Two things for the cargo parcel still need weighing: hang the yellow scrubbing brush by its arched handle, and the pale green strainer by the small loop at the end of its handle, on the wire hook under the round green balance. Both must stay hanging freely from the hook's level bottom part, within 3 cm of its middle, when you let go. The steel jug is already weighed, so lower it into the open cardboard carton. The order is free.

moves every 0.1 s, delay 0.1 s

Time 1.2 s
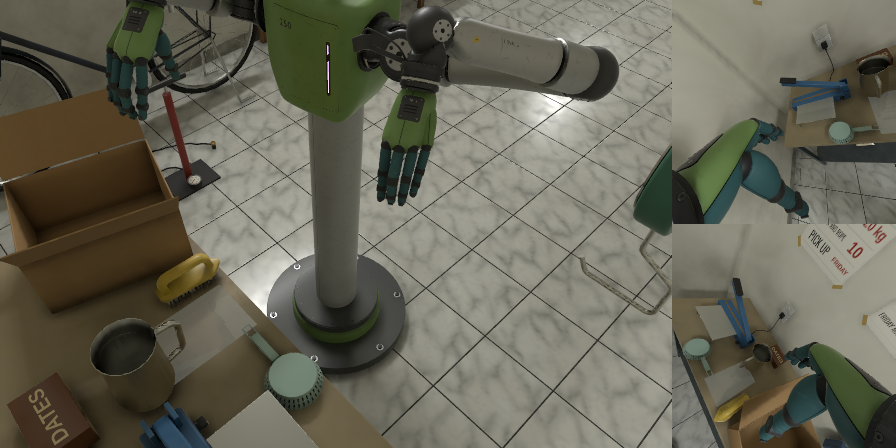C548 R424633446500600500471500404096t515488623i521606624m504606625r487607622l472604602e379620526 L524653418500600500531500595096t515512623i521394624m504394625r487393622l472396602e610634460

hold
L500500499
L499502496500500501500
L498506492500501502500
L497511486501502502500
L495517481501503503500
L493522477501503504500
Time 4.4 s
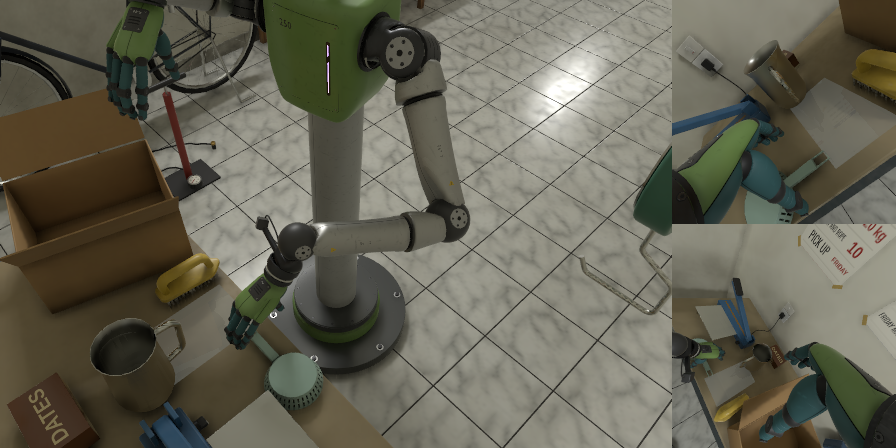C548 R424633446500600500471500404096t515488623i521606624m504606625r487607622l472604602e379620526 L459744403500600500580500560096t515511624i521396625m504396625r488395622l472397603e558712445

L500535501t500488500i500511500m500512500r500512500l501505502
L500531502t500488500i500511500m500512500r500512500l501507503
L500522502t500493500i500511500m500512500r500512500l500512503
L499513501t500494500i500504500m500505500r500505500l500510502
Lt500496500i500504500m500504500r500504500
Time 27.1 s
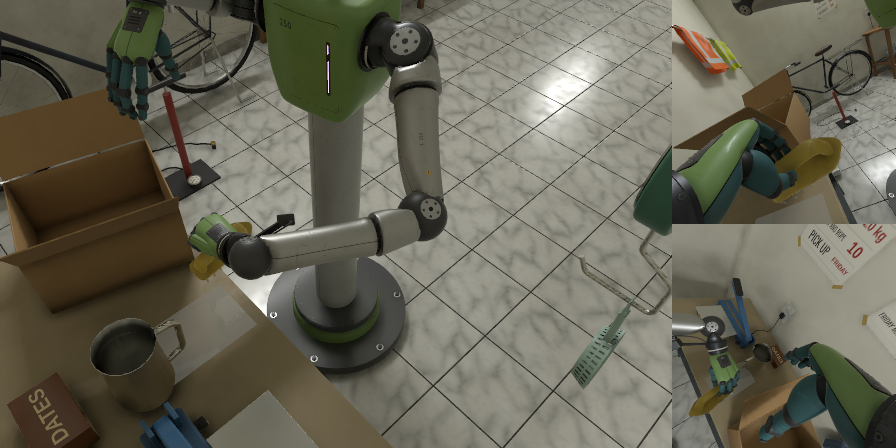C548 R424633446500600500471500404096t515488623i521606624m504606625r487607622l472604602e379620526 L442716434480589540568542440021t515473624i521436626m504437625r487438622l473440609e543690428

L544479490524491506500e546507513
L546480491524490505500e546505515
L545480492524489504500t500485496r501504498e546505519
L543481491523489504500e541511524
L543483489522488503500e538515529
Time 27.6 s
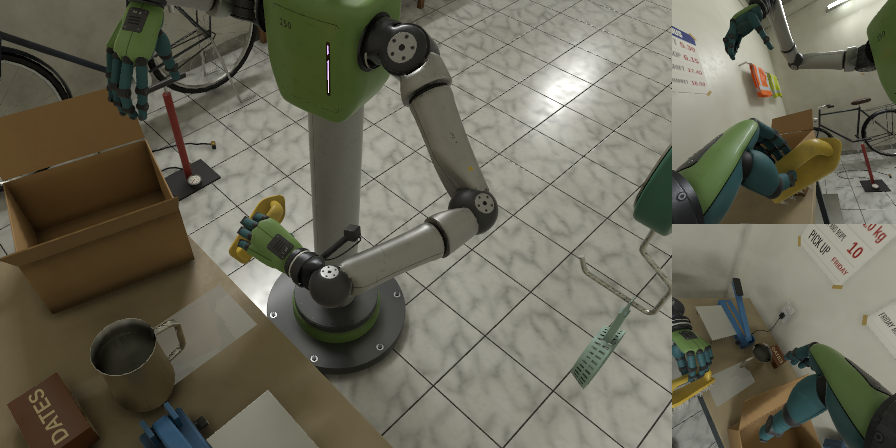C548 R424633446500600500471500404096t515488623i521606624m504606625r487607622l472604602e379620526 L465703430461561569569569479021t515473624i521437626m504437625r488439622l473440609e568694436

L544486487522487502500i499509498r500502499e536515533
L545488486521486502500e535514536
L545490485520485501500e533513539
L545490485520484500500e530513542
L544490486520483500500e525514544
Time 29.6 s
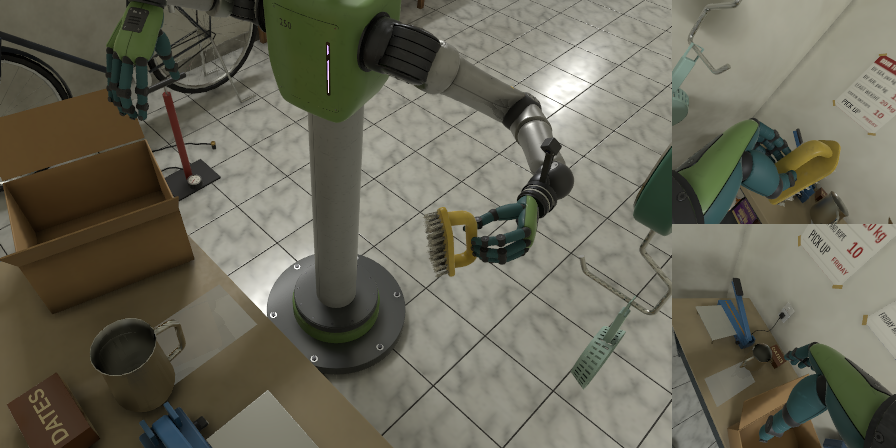C548 R424633446500600500471500404096t515488623i521606624m504606625r487607622l472604602e379620526 L562679406404514475476510597021t515473624i521436626m504437625r488438621l473440609e610700523

L542485500504477495500e500492519
L538486497502480496500e497500509
L534490494501483497500e495509498
L528494491501487498500i500510497r500501500e494515490
L522497491501492499500e494516486
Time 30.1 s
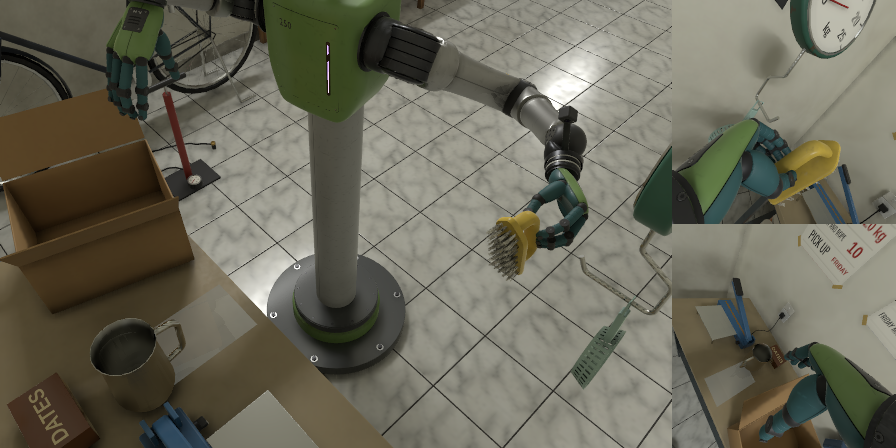C548 R424633446500600500471500404096t515488623i521606624m504606625r487607622l472604602e379620526 L586673404423524441441509580021t515473624i521436626m504437625r488438621l473440609e609698530

L514499492501496499500e496511488
L507500494
L502500496
hold
L500500500
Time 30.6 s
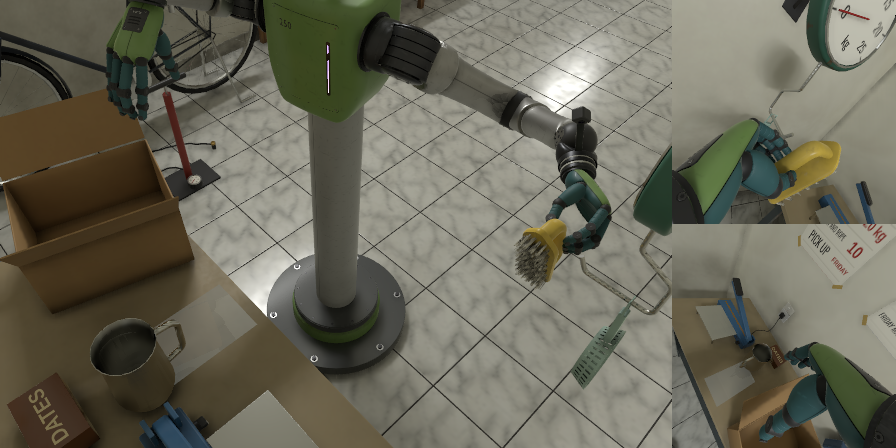C548 R424633446500600500471500404096t515488623i521606624m504606625r487607622l472604602e379620526 L593672400429526435435509575021t514473624i521437626m504437625r488438622l473440609e608702525

hold
hold
L502500498499499501500
L506500495499499503500t502485496r500502499
L510500491498499504500
L513500488498498505500
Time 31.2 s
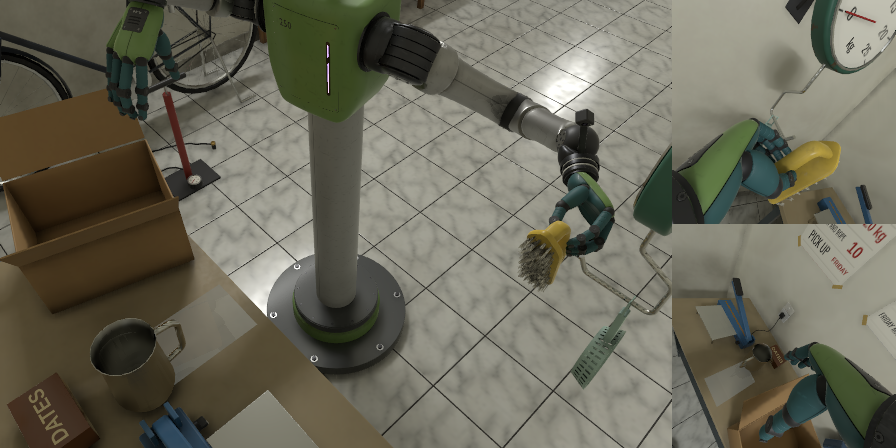C548 R424633446500600500471500404096t515488623i521606624m504606625r487607622l472604602e379620526 L595672398428523434434508575021t515473624i521437626m504437625r488438621l473440609e608703524

L515500486498498505500
L515500485499498504500
L515500485
L514500485
L513501486
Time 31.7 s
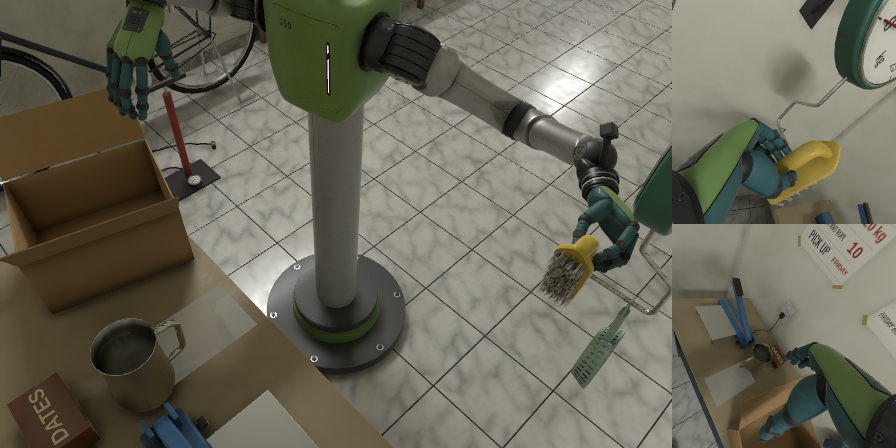C548 R424633446500600500471500404096t515488623i521606624m504606625r487607622l472604602e379620526 L603672390429518432431505573021t515473624i521437626m504437625r487438621l473440609e608704518

L512502486500500499500
L510504489502500497500
L508507493504500495500
L507511496505499494500e507489499
L507513497506499494500
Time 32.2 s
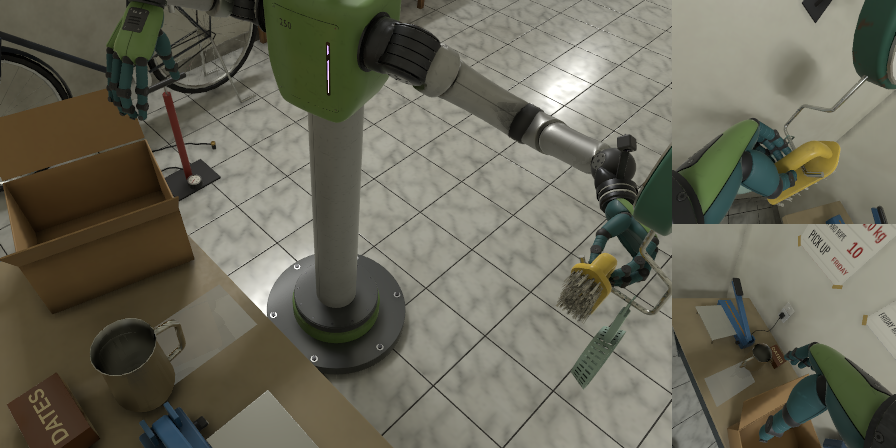C548 R424633446500600500471500404096t515488623i521606624m504606625r487607622l472604602e379620526 L609675384430524433432506573021t515473624i521437626m504437625r487438621l473440609e611701511

L506511498505500495500
L504506499504500496500
L502502500
hold
hold
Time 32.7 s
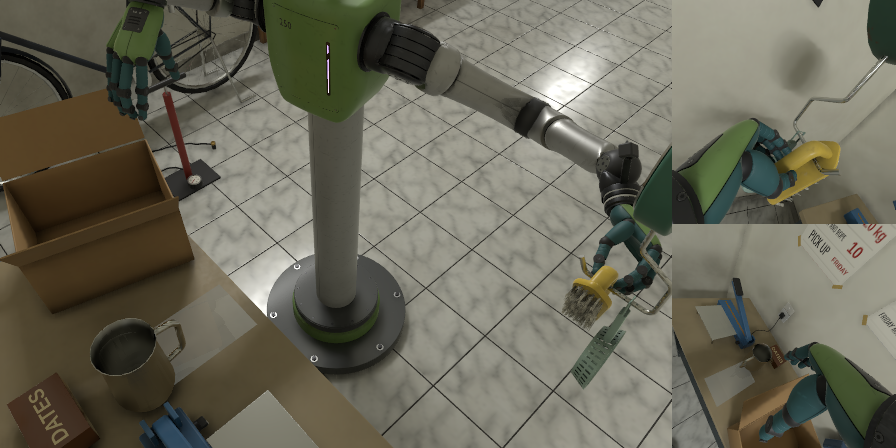C548 R424633446500600500471500404096t515488623i521606624m504606625r487607622l472604602e379620526 L611679384432534435432505573021t515473624i521437626m504437625r487438621l473440609e613697511

R497501503500501500500 L500501500t501487497i499509497r500501500
R494502506500502500500 Lt500495499i500504499m500501499r500501500
R488503511500504500500 L500501500t500501500i500499500m500499500r500499500
R483504515500505500500 L500502500t500501500l500499500
R476505519500507500500 L502501502t500501500i500498500m500498501r500498500l500497500
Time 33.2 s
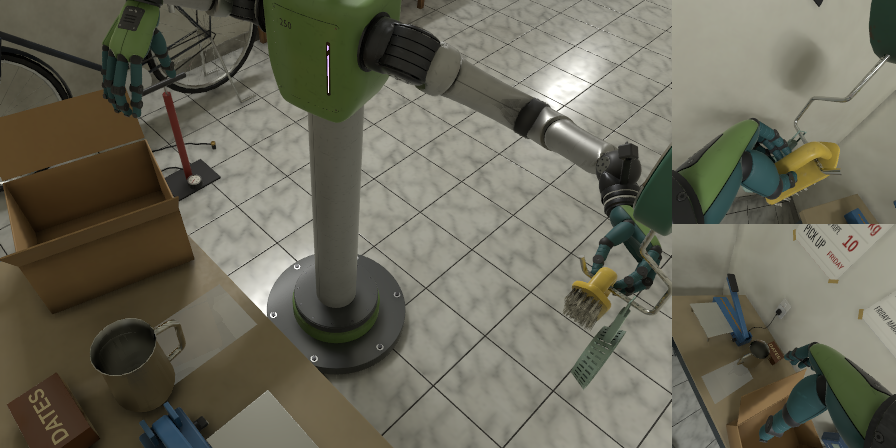C548 R420634450500600500467500406096t515488623i521606624m504606625r487607622l472604602e377620529 L611680384432534435432505573024t515475624i521436626m504436624r487437621l473440609e613697512

R471505522500509500500 L504498505t500502500i500498500m500497500r500497500l500496500
R467506527500510500500 L508495511t500504500i500495500m500495500r500495500l500494500
R464507531500511500500e483506535 L510493517t500509500i500489499m500490500r500489500l500488501e496506508
R462508533501511500500 L508493527t500510500i500487499m500488500r500488500l500485501e491513512
R462508532501511500500 L503494534t500506500r500489500l500487500e489513521
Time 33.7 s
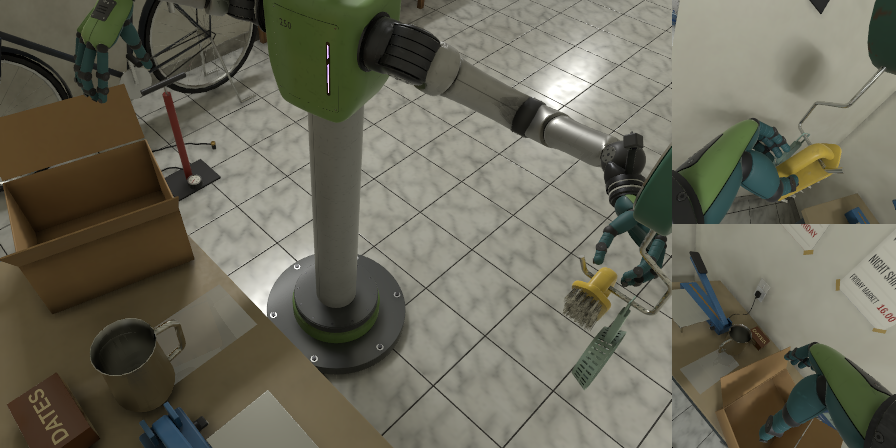C548 R403637464500600499450499413096t515488623i521606624m504606625r487607622l472604602e368624544 L614678390432534435432505573039t515481624i521427626m504428625r487428622l473429610e612699514

R463508531500511500500 L494498540500501499500i500496500m500495500
R463508531500512500500 L483502542l500497499
R462506532501512500500 L472506536499503498500
R461505531501511500500 L463509525498507496500
R461505530500511500500 L456511510497511493500
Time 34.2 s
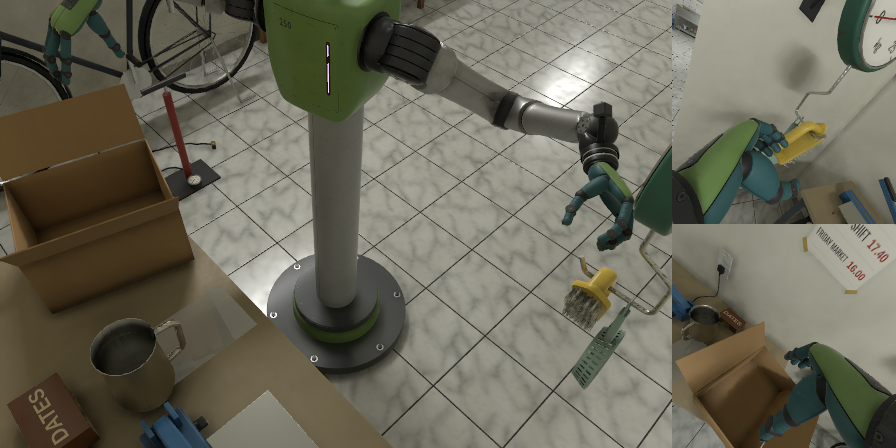C548 R382641482500600500433500426096t515488623i521606624m504606625r487607622l472604602e362631564 L606678410432535436434508575050t515486624i521420625m504421625r487420621l473419609e604705530

R463506529500511501500e498508533 L451511497495513490500
R464507529501511501500e500508533 L445512486494515489500
R465508530501511500500e501510531 L442512480494517488500
R464510530500512500500 L441511476495517487500
R464510530500512500500 L441511475495516487500
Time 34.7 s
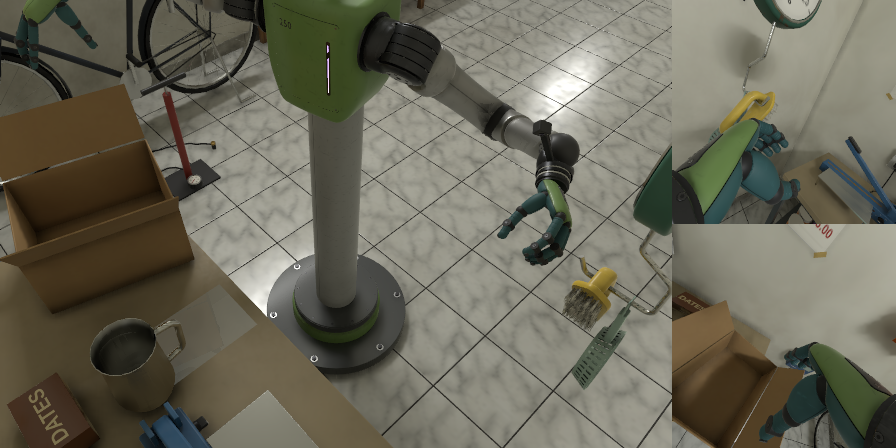C548 R362645498500600500418500442096t515488623i521606624m504606625r487607622l472604602e361636582 L576685405424545452461527588050t515486624i521420625m504421625r487420621l473418609e600711527

R464508530500511500500 L442511478494516488500
R463506530500511500500 L440511481494515489500e508496465
R463506530500511501500 L439511485495514489500
R462507530500511501500 L438511488495514489500
R465507528500510500500 L439509491495514490500
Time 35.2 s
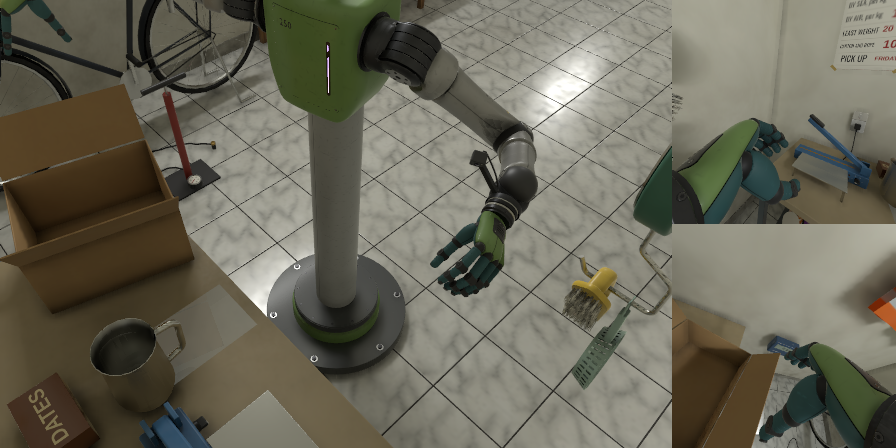C548 R342649515500600500408500461096t515488623i521606624m504606625r487607622l472604602e363643597 L543692395425558469495541591050t515486624i521420625m504421625r487420621l473418609e604710507

R468506526500510500500 L438507494495514490500
R474506521501508500500 L437507496495514489500
R481506515501506500500 L436507497495514489500
R487503511500504501500 L435508498495514489500
R492501507500503501500 L434508499495515489500
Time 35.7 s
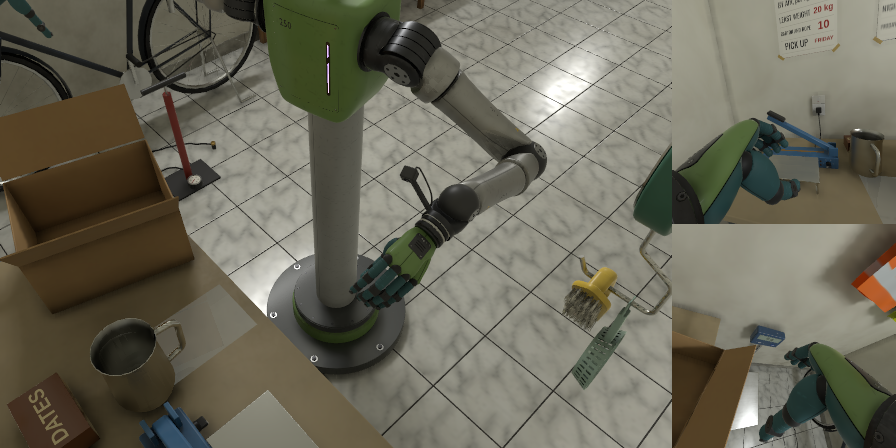C548 R327653527500600500403501475096t515488623i521606624m504606625r487607622l472604602e365646604 L508697393431571483529547583050t515486624i521420625m504421625r487420621l473418609e604704482

R496500503 L439506500495514490500
L444505499495514490500e472489450
L446505498495514490500e457509459
L442506496495514489500e444518462
L439507494495514489500e438513463
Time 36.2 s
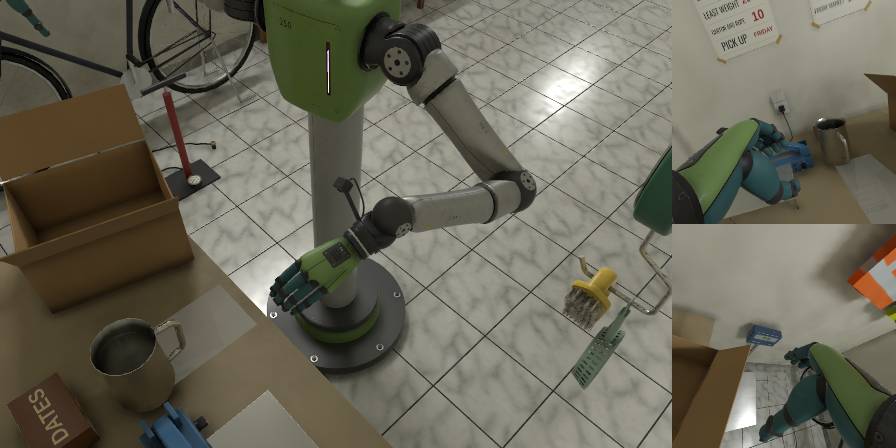C548 R326653528500600501403500477096t515488623i521606624m504606625r487607622l472604602e365646605 L476701392444583493559545567050t515486624i521420625m504421625r487420621l473418609e590699454

L437509491494515489500e435506465
L435510489494516489500
L434509489495516488500
L434508489495516488500
L437508490494515489500
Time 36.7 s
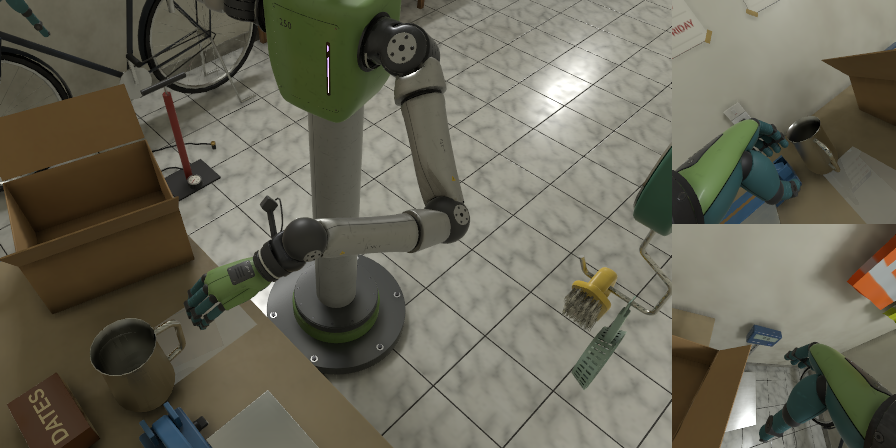C548 R326653528500600501403500477096t515488623i521606624m504606625r487607622l472604602e365646605 L441707387464593498585534541050t515486624i521420625m504421625r487420621l473418609e554701435

L444507493495513490500
L454506495496511492500
L465505496496508495500
L477504497498505497500
L487503498499503498500
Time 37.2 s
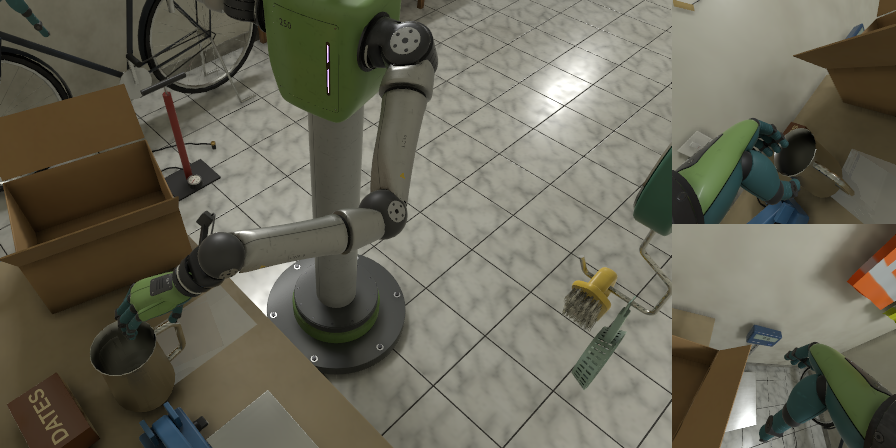C548 R326653528500600501403500477096t515488623i521606624m504606625r487607622l472604602e365646605 L417710383478598497596522519050t515486624i521420625m504421625r487420621l473418609e522691430

L495501499
hold
hold
hold
L501509499t500495500i500505500m500504500r500505500l500505500
L502519498
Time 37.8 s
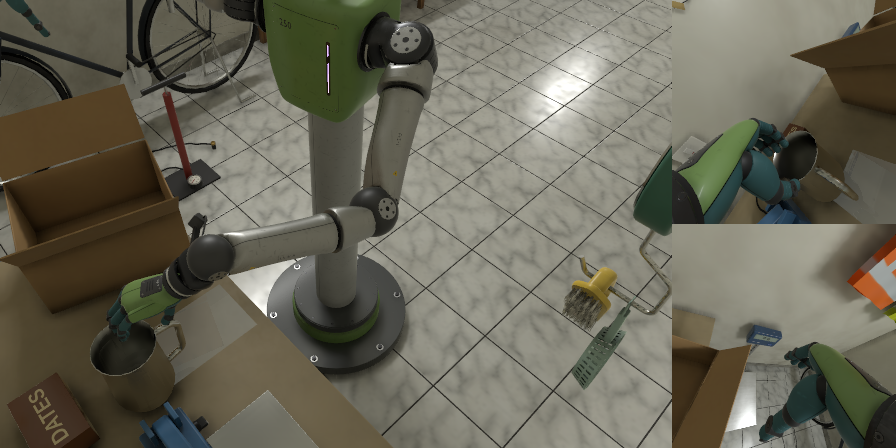C548 R326653528500600500403500477096t515488623i521606624m504606625r487607622l472604602e365646605 L415711383479598496596521517050t515486624i521420625m504421625r487420621l473418609e517689430

L501529499m500504500
L501534500t501496499m501500500
L501534501t500499500i500501500m500501500
L500528501t500496499i500503499
L499520500t500502500i500501500
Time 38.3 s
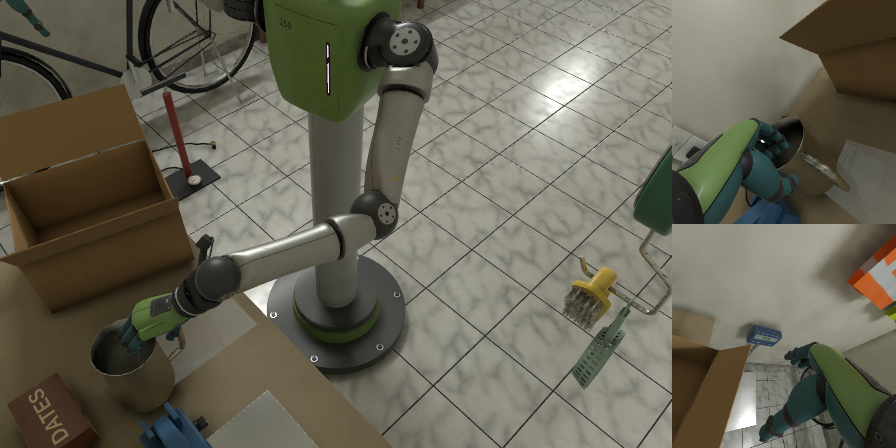C548 R326653528500600500403500477096t515488623i521606624m504606625r487607622l472604602e365646605 L415726383479598497596521517039t515479624i521425625m504424625r487425621l473423609e518696433

L500514500
L501507500
hold
hold
hold
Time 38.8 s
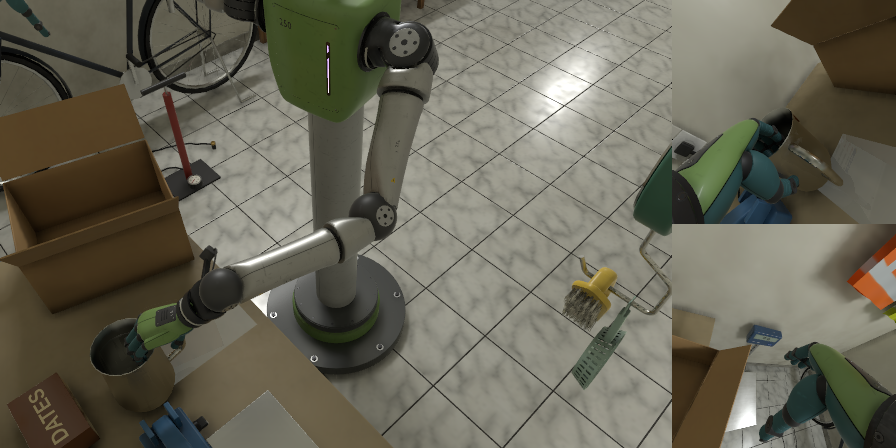C548 R326653528500600500403500477096t515488623i521606624m504606625r487607622l472604602e365646605 L415733383479598496596521517040t515481624i521426625m504425625r487425621l473423609e518698434

Lt500496500i500505500m500504500r500505500l500505500
hold
Li500505500m500504501r500505500l500505500
Lt500497501i500505500m500504501r500505500l500499500
Lt500497500i500505500m500505500r500505500
Lt500496500i500505500m500506500r500505500
